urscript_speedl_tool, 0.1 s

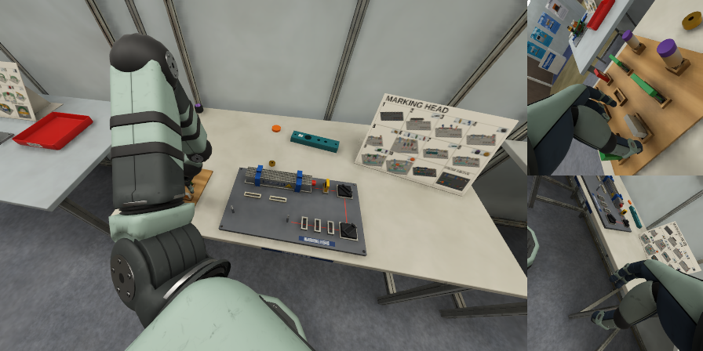R 543 471 -182, 0 100 0, -26 0 97, 51, tips 12 8 104, 20 71 105, 5 71 105, -8 34 56. L -304 586 399, 0 100 0, 97 0 -23, 44, tips 13 -1 105, 13 -77 106, 6 -36 62, -8 -34 55. Base. Head 40 52. Camera 654, 0 78 62, 100 0 0

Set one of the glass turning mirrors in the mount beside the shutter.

speedl(in_tool([0.000, 0.000, 0.000, 0.00, 0.00, 0.00]), a=5) # right
rq_move(93) # right
set_thumb([0.000, 0.000, 0.000]) # right
set_index([0.000, 0.000, 0.000]) # right
set_middle([0.000, 0.000, 0.000]) # right
set_ring([0.000, 0.000, 0.000]) # right
speedl(in_tool([-0.006, -0.001, 0.087, 0.00, 0.00, 0.00]), a=5) # left
rq_move(139) # left
set_thumb([0.000, 0.000, 0.000]) # left
set_index([0.000, 0.000, 0.000]) # left
set_middle([0.000, 0.000, 0.000]) # left
set_ring([0.000, 0.000, 0.000]) # left
set_base([0.000, 0.000, 0.00])
set_head([0.00, 0.00])
